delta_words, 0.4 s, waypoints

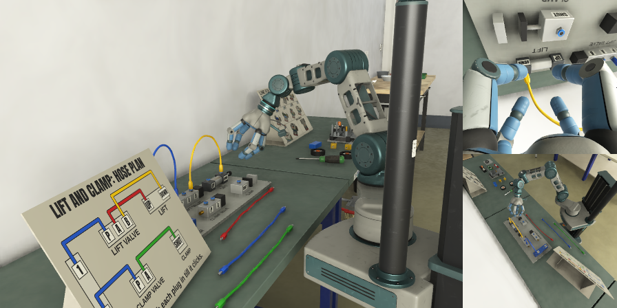R 16 383 1473, -56 83 -4, -78 -54 -32, 55, tips 0 -37 157, 37 0 157, 0 37 157, -37 0 157. Base. Camera 521, -1 26 97, 100 3 0

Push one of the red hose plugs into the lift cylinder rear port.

R left 11 down 9 near 75 tipnear 15 cw 18 tipright 7 open 1t500501500i500500500m500500500r500500500 B500500500
